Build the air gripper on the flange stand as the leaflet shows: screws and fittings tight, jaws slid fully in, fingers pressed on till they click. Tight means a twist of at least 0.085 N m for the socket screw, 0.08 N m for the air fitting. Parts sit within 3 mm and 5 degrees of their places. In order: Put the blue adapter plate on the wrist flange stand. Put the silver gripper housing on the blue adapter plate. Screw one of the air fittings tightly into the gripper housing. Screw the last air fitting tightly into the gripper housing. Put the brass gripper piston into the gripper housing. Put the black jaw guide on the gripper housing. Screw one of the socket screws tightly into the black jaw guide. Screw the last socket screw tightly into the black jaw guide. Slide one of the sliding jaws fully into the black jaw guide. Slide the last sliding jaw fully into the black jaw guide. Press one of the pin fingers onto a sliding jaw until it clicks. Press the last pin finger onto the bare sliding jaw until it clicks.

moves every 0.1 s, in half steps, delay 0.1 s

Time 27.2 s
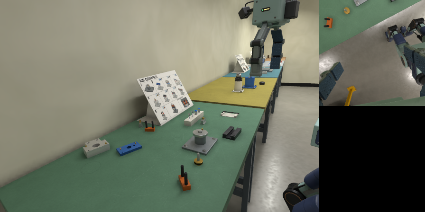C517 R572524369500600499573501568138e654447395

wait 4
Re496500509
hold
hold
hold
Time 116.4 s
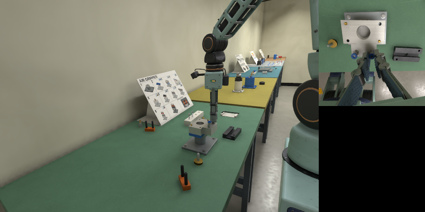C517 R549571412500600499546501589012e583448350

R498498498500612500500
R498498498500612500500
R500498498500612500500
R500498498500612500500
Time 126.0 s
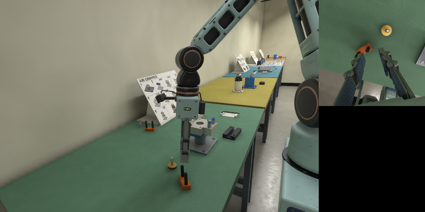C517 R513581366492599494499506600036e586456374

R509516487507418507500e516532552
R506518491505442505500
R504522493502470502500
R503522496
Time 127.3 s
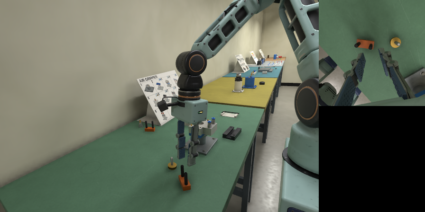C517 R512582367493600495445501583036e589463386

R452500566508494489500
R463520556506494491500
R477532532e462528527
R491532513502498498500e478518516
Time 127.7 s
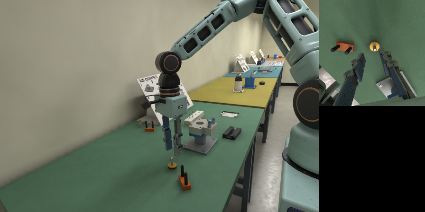C517 R503582379501600498441502581036e578468392

R500520502e489506504
Re498498500
hold
hold
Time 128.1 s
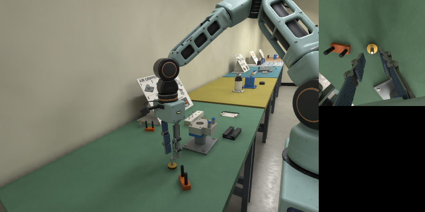C517 R502587381501600499440502580036e575471394

hold
R496512499
R494526499
R494532499
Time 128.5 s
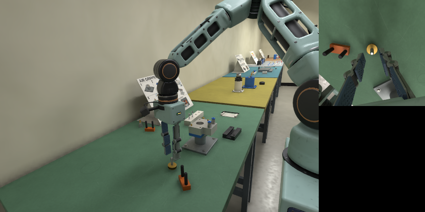C517 R502589381501600499440501580036e575471394

R498526498
R500514498
hold
hold
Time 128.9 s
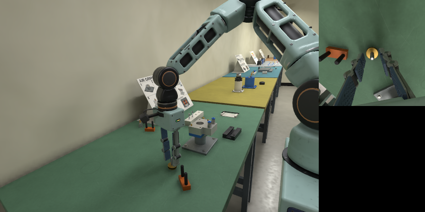C517 R501593381501600499440501580036e571473396

R500500500502500500464
hold
hold
hold
hold
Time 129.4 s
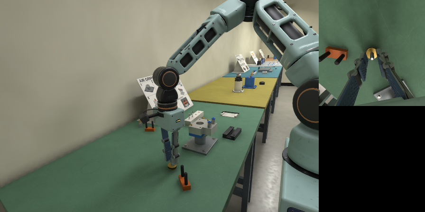C517 R501593381501600500440501580018e571472395

hold
hold
hold
hold
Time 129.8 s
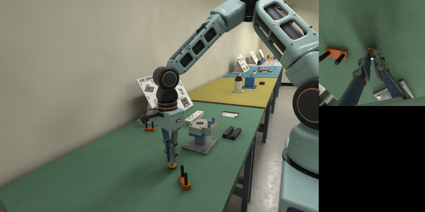C517 R501593381501600500440501580009e571472395

hold
R500478502
R500458502e524488492
R500452498
R498456498
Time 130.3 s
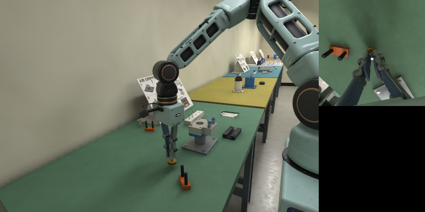C517 R501587381501600500440500580009e574471394

R496472497
hold
hold
hold
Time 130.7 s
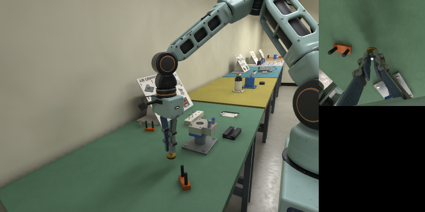C517 R501583380501600500440501580009e576469392

R503476505
R511450514
R532428533500498500500e562482486
R551420551
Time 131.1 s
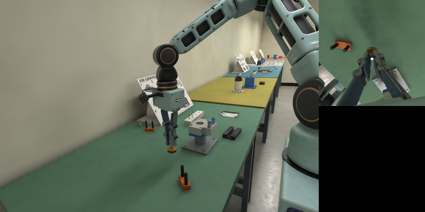C517 R502577382501600500440500580009e579467390

R568428570498498500500
R576446582498496498500
R580462591e584514500
R582476593500496498500
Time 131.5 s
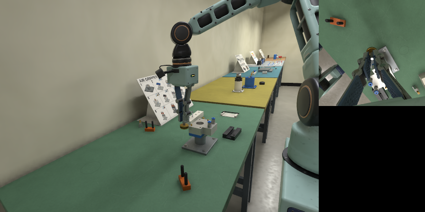C517 R517561398500600500438501579009e599464387

R575496584
R560514567
R539530542
R520538520
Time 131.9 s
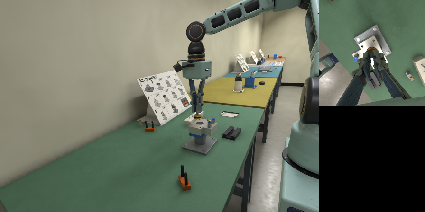C517 R532561415501600499437501578009e613469388

R507526505502498500500
hold
R500498500500500500500
hold
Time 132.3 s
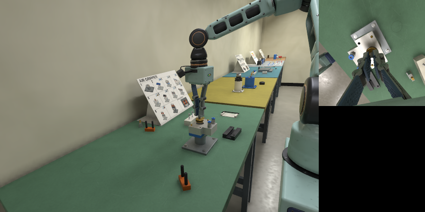C517 R534566416501600500437500577009e615471389

hold
R500500500
hold
R502506502
R504510503
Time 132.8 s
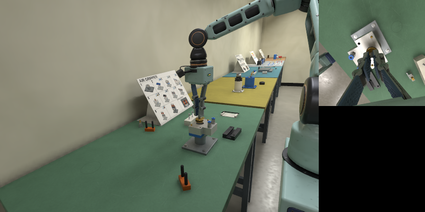C517 R534566416501600500437501577009e614471389

R502508502
R500506500
R502506500
R502506500
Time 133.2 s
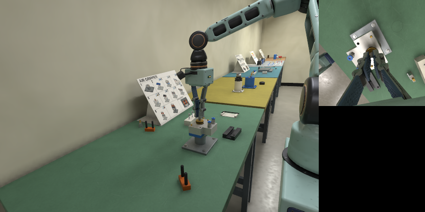C517 R534568417501600500437501577009e614471390

R502504500
hold
hold
hold
R500510500
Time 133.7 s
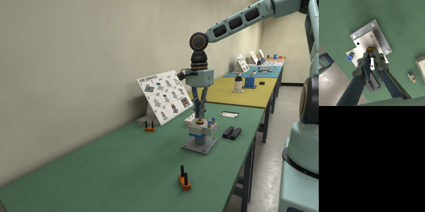C517 R534569417501600500437501577009e614471390

R502520498e500508510
R500522498e500510510
R500518500
R500510500
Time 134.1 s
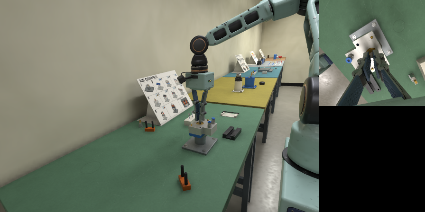C517 R535572416501600500437501577009e614473391

hold
hold
R500500500500500500515
R500500500500500500513
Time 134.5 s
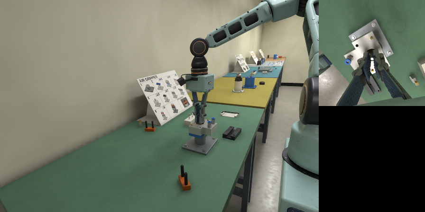C517 R535573416501600500437501577009e614473392

hold
hold
hold
hold
R500478500
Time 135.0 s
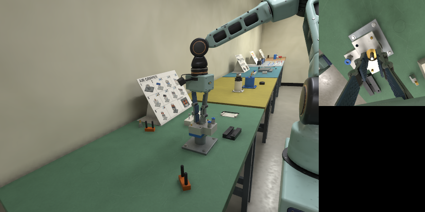C517 R535573416501600500437501577022e614473392

R506456503
R519448508500498500500
R538456516500494500500
R568478526500492500500
